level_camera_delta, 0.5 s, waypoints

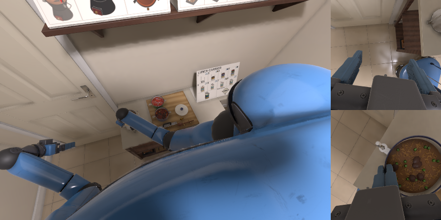R -312 790 346, -30 93 19, 50 -1 86, 5. L -575 657 150, -1 91 43, 100 0 2, 94. Base. Camera 935, 0 87 50, 100 0 0

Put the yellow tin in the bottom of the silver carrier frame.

R501570499501500500495 L500500500 B500500500
